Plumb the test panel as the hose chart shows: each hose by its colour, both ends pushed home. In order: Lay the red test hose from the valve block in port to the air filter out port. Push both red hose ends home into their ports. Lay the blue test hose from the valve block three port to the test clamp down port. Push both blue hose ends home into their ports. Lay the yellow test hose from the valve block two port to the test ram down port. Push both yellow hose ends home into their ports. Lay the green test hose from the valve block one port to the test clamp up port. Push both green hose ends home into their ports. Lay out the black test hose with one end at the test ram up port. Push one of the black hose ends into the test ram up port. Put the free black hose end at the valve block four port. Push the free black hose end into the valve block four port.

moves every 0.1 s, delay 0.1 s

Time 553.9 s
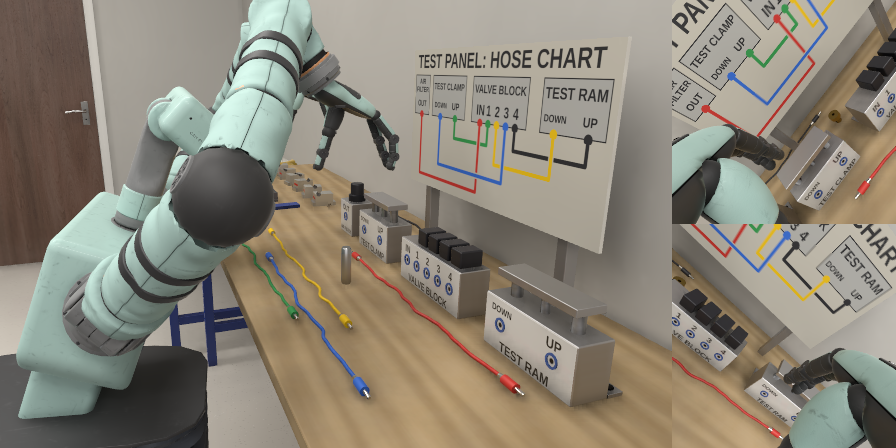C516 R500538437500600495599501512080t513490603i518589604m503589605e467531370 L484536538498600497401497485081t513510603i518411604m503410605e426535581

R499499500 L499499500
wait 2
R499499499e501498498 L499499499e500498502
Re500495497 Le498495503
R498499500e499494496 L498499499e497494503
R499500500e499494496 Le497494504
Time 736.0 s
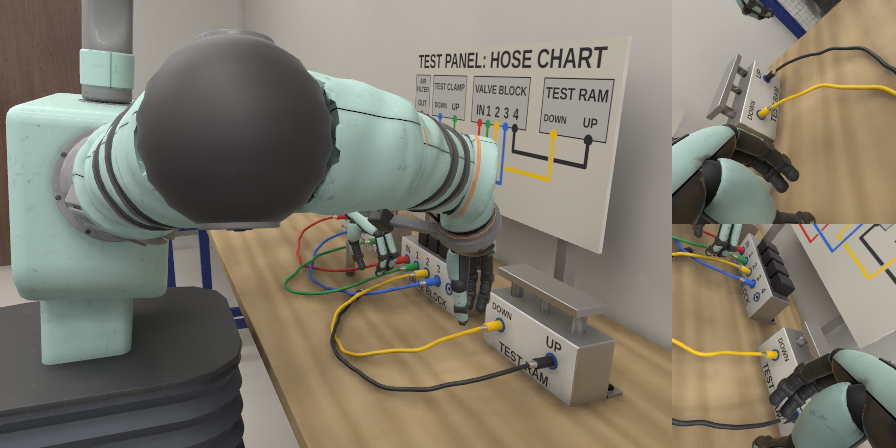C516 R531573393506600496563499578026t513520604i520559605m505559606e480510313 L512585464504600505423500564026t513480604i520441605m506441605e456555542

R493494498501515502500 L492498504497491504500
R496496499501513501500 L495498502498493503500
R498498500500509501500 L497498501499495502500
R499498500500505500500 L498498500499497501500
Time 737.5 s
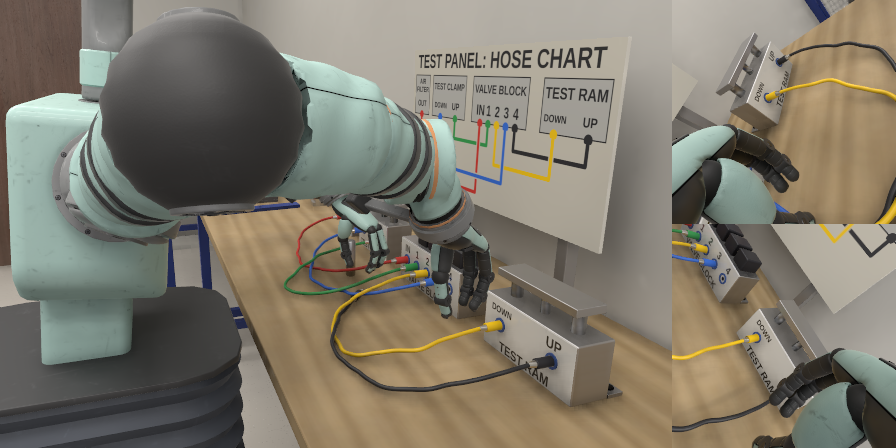C516 R528571392502600496582501558026t513520604i520559605m505559606e477509312 L509584466497600500414498552026t513480604i520441605m506441605e455554543

B498500495
B491499481
B481499464
R495497497500500499500 B474499451
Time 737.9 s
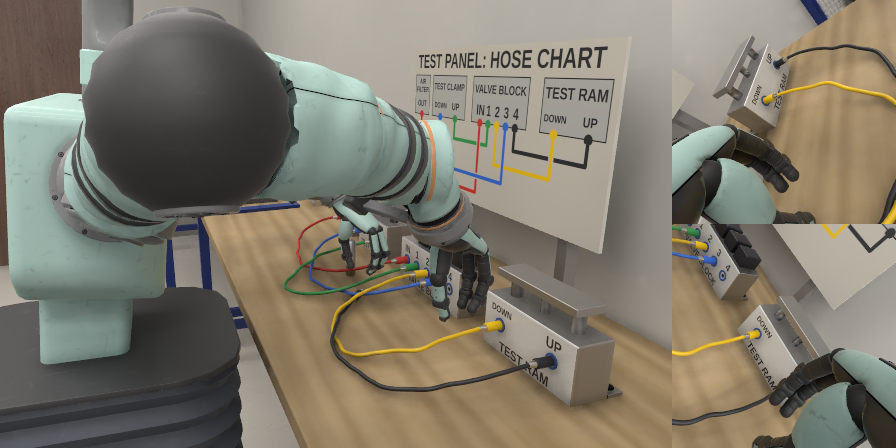C516 R526572389501600496583502555026t513520604i520559605m505559606e473509310 L509585464497600499416497554026t513480604i520441605m506441605e456554542

R494496497 B472499444
B473499446
B477499455
B485499471
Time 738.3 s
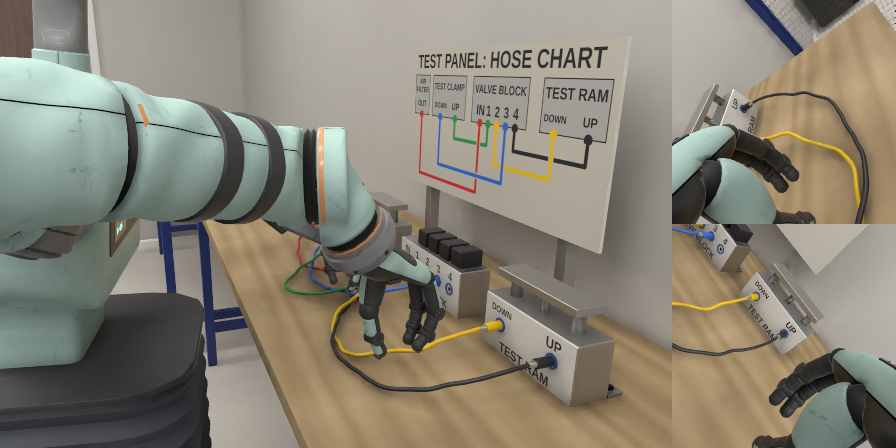C516 R505571366502600496591500541026t513520604i520559605m505559606e441508298 L500584443498600500425498567026t513480604i520441605m506441605e462554529

hold
L503500502
hold
hold
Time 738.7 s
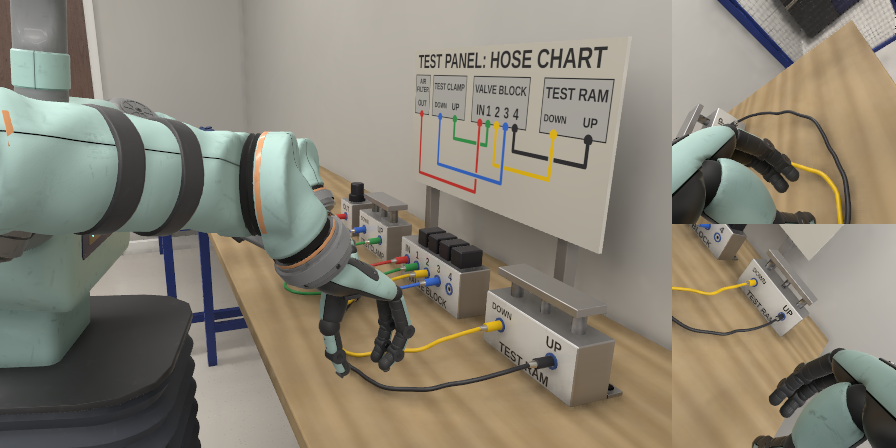C516 R500571361501600496593501537026t513520604i520559605m505559606e432509295 L498584437497600500429498570026t513480604i520441605m506441605e464554525

hold
hold
hold
hold
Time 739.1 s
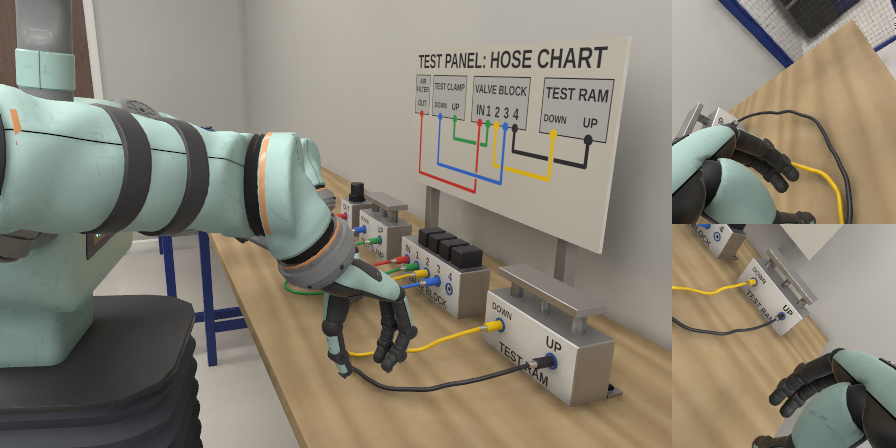C516 R499571361501600496593501537026t513520604i520559605m505559606e432509295 L498584437497600500429498570026t513480604i520441605m506441605e464554525

R500502512i500499500m500498499 L502499506500498500500t500499500i500501500m500501500
R498505523500499500500t500502500 L504499512500495500500t500497500
R497508533500498500500t501510498i499495499m500494498 L505498517500493500500t501491498i499504499m499504499
R497511541500498500500t500502500i500499500m500499500 L506498521500492500500t500498500i500501500m500501500
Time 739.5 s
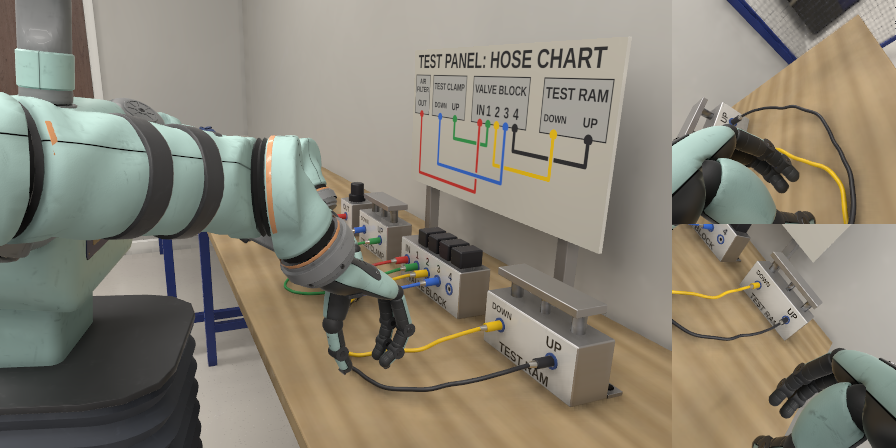C516 R500573366501600495593501537025t513520604i520558605m505558605e436511296 L499584440497600500426498568025t513479604i520442605m506442605e463554527

R498512545500498499500t501509498i500495499m500496499 L508498523500492500500t501493498i500504499m500504499
R498512547500498499500t499497501i501501500m500502501 L508498523500491500500t500503501i500500501m500500501
R497513547500498500500 L508498523500491500500
R497513546500497500500t499495501i500502501 L508498524500491500500
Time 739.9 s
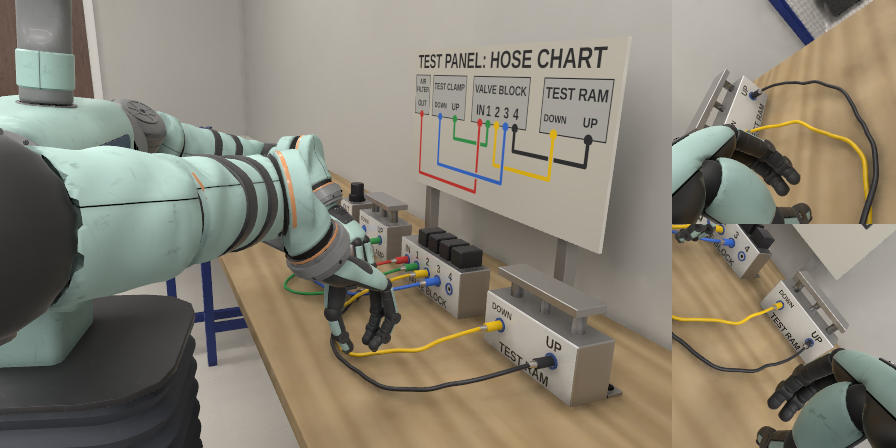C516 R499579385501600495592501540014t513527603i520554605m505554604e456521303 L503584450497600500418497557016t513473603i520445605m506445605e459552533

R496512546 L508498523500491500500
R496512546500498499500e537517539 L508498522500491499500
R497512543500497499500 L508499522500491499500
R497510540 L507498520501492500500
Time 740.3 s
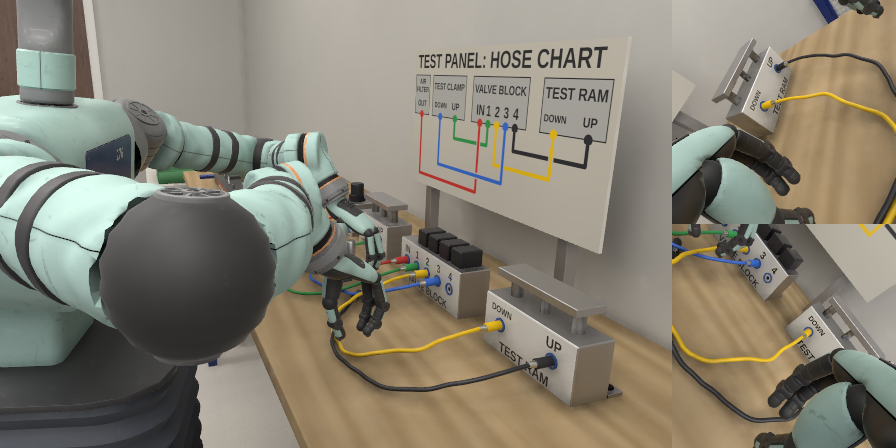C516 R498585406501600495590501543021t512522604i520557606m505557605e475530319 L507584461497600499411498546021t513477604i520444606m505444606e454550538

R498508532501498500500 L505498516501493500500
R498506521 L503498511500495500500
R498502510 L501498505
hold
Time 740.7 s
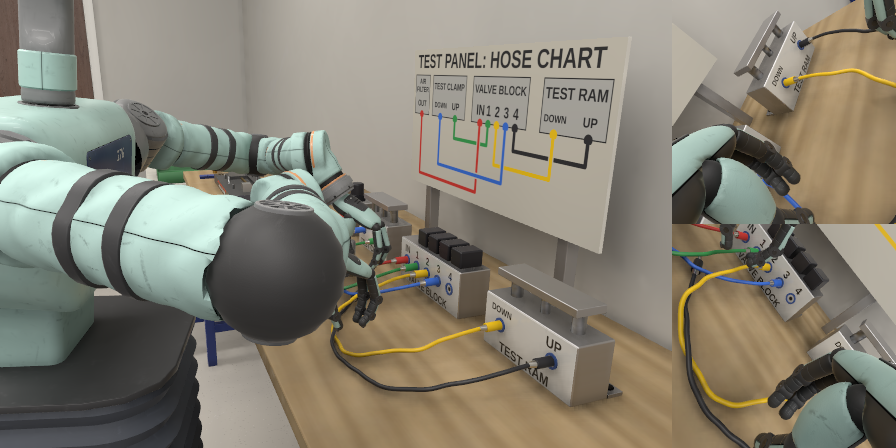C516 R498590420501600495589501546022t512522604i520556606m505557605e483536333 L510584469497600499407498536021t513477604i520444606m505444606e451548541

hold
hold
hold
hold
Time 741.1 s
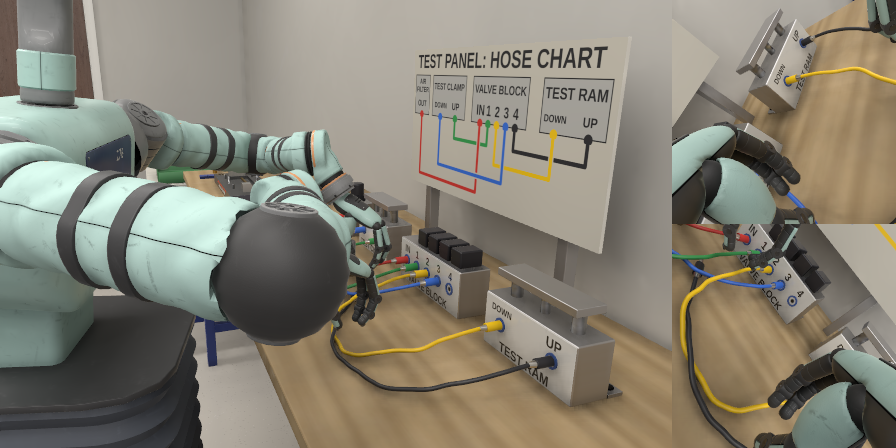C516 R498590421501600495589501546022t512522604i520556606m505557605e483536333 L510584469497600499407497536021t513477604i520444606m505444606e451548542

L499499499
R499498499 L499499498
hold
R499499499
R499499499
hold
R499506501
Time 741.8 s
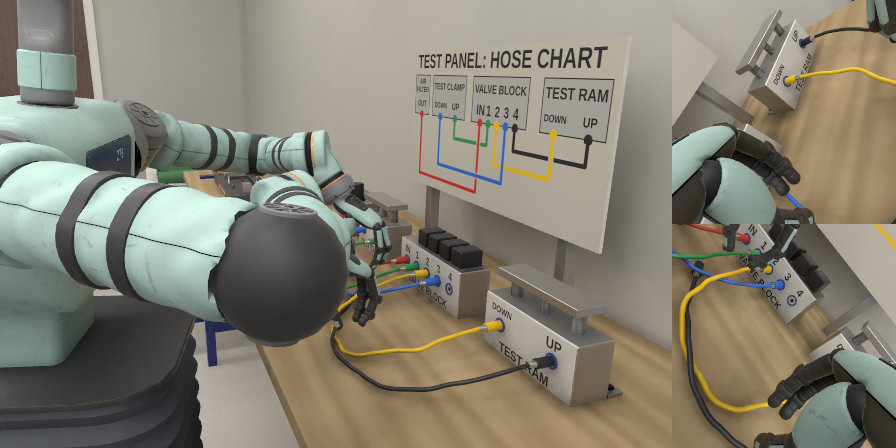C516 R498590421501600495589501546022t512522604i520556606m505557605e483536333 L510584469497600499407497536021t513477604i520444606m505444606e451548541

R498519504500501500500
R497527504
R497530503500501499500
R498525502500501499500
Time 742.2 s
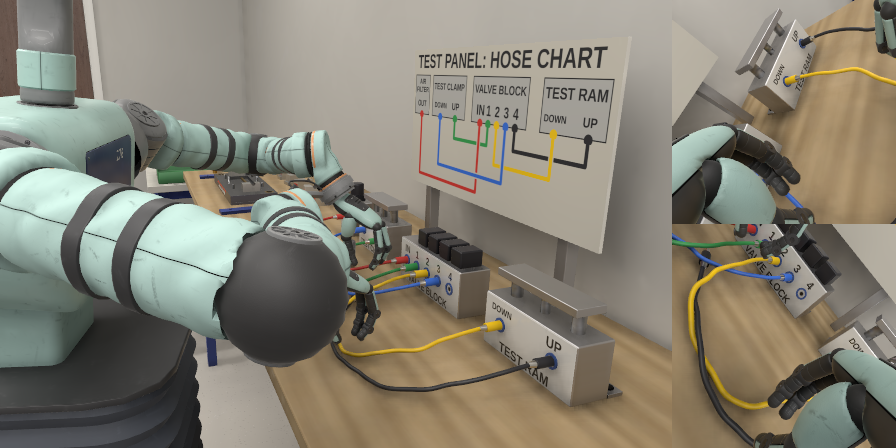C516 R497597422501600495589501545022t512522604i520556606m505557605e483542335 L510584469497600499407497536021t513477604i520444606m505444606e451548541

R498517500
R499509500
R499503500
hold
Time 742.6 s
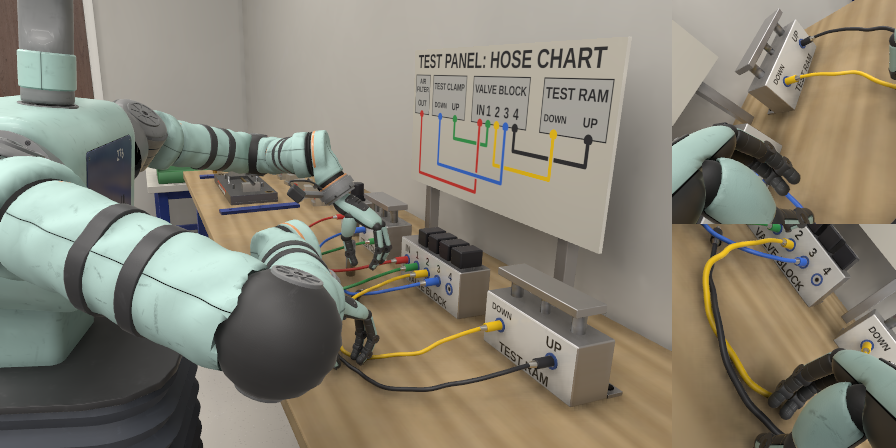C516 R497606423502600495590500544021t512522604i520556605m505557605e482548336 L510584469497600499407498536021t513477604i520444606m505444606e451548541

hold
Rt500502500i500497500m500497500
Rt500505500i500495500m500495500
Ri500495500
R498501499t500504500i500494500m500495500
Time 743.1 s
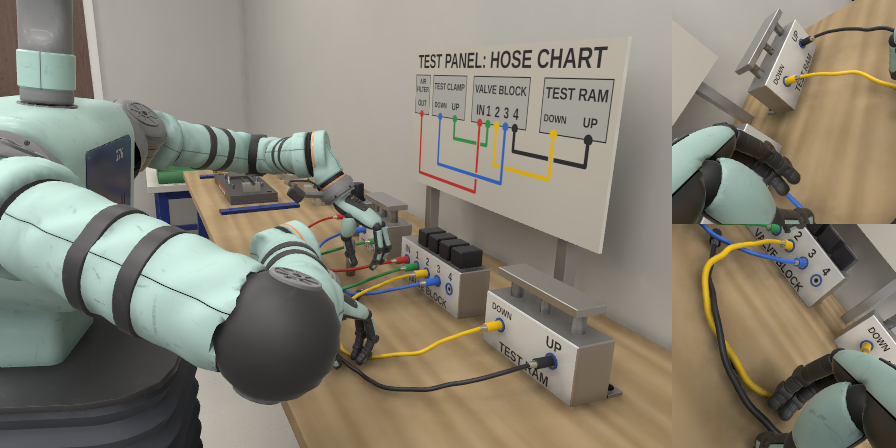C516 R498606423502600496590500544018t513524604i520555606m505554605e482549336 L510584469497600499407497536021t513477604i520444606m505444606e451548541

Rt500504500i500494500m500495500
Ri500493499m500495500
Rt500504500i500492499m500495500
Rt500504500i500493499m500495500
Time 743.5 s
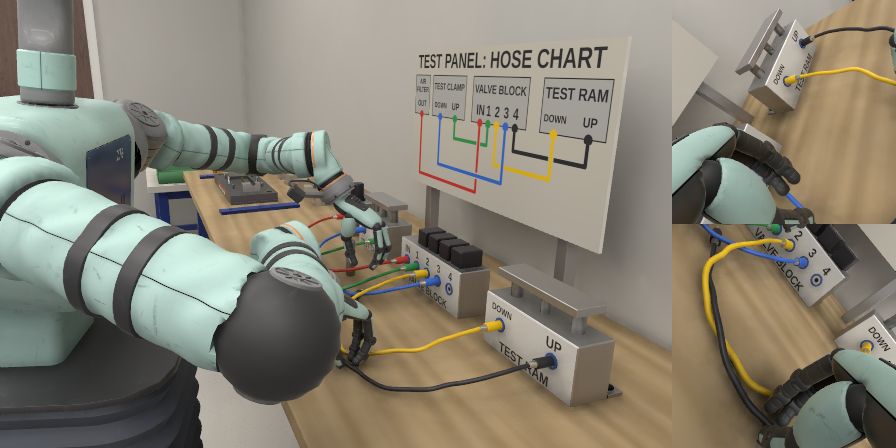C516 R497606423502600496590500544008t513529604i520550606m505548605e482549336 L510584469497600499407497536021t513477604i520444606m505444606e451548541

Rt500504500i500494500m500495500
Rt500505500i500494499m500494500
Rt500501499i499494498m500494499
Rt500501499i499497499m500493499
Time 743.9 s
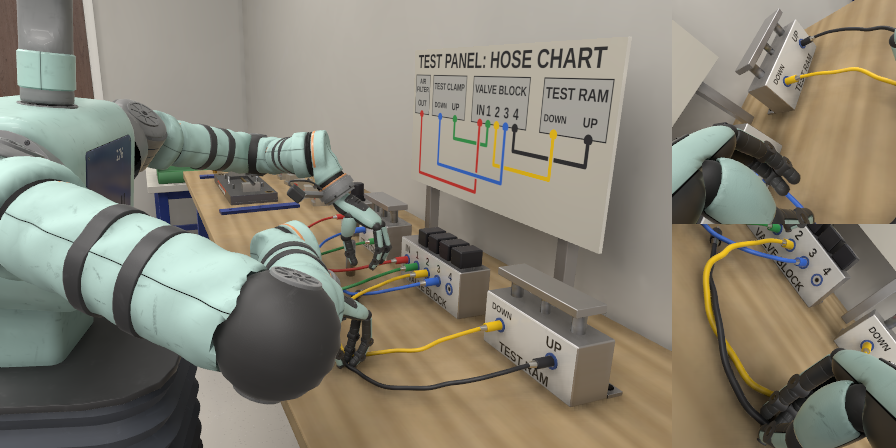C516 R497606423502600495590500544002t513530605i521544606m505545606e482549336 L510584469497600499407498536021t513477604i520444606m505444606e451548541

Rt500510497i498495498m500496497
Rt501517495i497493497m499494496
Rt502522492i497491496m499493495
Ri497490496
